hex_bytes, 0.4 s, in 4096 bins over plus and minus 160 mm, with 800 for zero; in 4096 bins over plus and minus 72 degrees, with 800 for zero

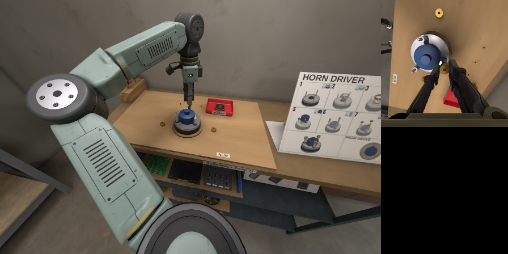R -5 302 477, 0 100 0, -13 0 99, 20. Base. Camera 437, 0 70 71, 100 0 0

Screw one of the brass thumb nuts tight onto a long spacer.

7FF8008328017FF717E8A800800800
